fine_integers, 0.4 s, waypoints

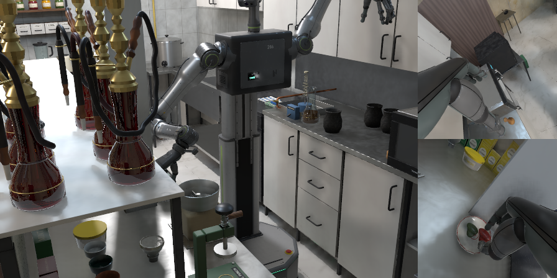R 333 -616 932, -1 -8 -100, 7 -99 8, 16, tips 19 32 148, 18 80 149, 8 52 76, -11 49 68, -26 49 61. L 444 406 1588, 0 0 -100, -100 0 0, 114, tips 18 13 147, 25 -124 148, 5 -124 149, -15 -125 145, -33 -123 122. Camera 2057 -1170 1775, -86 39 -33, 42 91 -3
33277,-61625,93163,30638,1032,-180,1624,1900,3206,14752,1842,8013,14890,796,5207,7598,-1150,4877,6800,-2565,4867,6133,44407,40607,158850,22219,-22203,-26,11420,1790,1259,14701,2510,-12407,14843,476,-12448,14911,-1494,-12528,14465,-3344,-12295,12239

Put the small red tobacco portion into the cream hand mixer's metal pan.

36763,-60343,99330,29902,5353,-958,124,1902,4209,14550,1915,6939,14615,794,5286,7524,-1200,5116,6674,-2523,4873,6107,44441,40599,158836,22223,-22206,-10,11420,1790,1258,14702,2510,-12407,14843,476,-12447,14911,-1495,-12528,14465,-3344,-12295,12239
